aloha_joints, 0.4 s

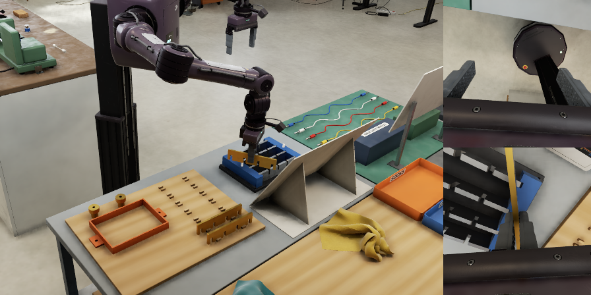R joints 90 45 -107 88 -73 1 -43, 513 -258 105, -1 0 -100, -7 -100 0, 6. L joints 142 22 -111 114 -70 43 150, 387 48 378, 0 1 -100, -51 -86 -1, 110. Torso joints 840. Base. Camera 722 -1591 962, -20 83 -52, 97 26 5
[2.476, 0.378, -1.937, 1.990, -1.223, 0.753, 2.626, 1.00, 1.571, 0.790, -1.869, 1.535, -1.276, 0.009, -0.754, 0.05, 0.840, 0.000, 0.000, 0.000]

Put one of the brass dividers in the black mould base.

[2.478, 0.377, -1.935, 1.992, -1.222, 0.755, 2.629, 1.00, 1.589, 0.519, -1.905, 1.385, -1.252, 0.072, -0.269, 0.00, 0.840, 0.000, 0.000, 0.000]
